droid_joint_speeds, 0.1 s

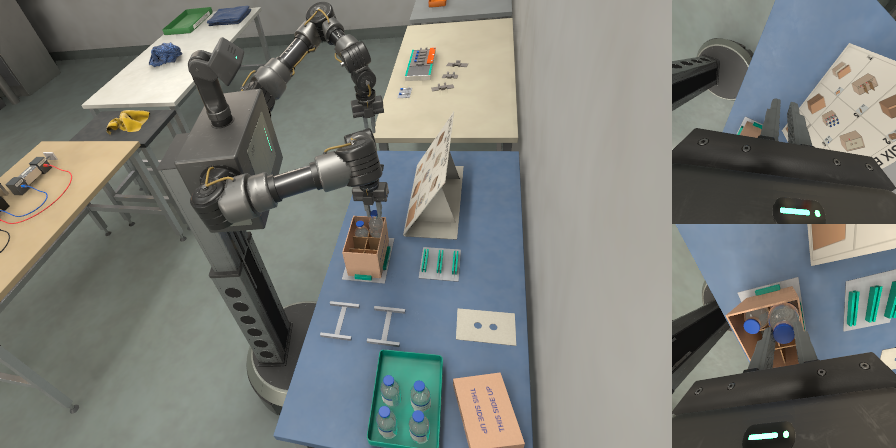R joints 97 -7 -112 98 -66 3 114, 434 29 174, 2 1 -100, 98 -17 2, 27. L joints 122 51 -122 125 -74 13 78, 431 349 297, 0 0 -100, 99 13 0, 12. Torso joints 879. Base. Camera 564 -1090 1222, -17 71 -69, 98 7 -17

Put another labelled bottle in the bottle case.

[0.00, -0.02, 0.00, -0.02, -0.01, 0.02, 0.00, 1.00, 0.00, 0.00, 0.00, 0.00, 0.00, 0.00, 0.00, 0.89, 0.000, 0.000, 0.000, 0.00]
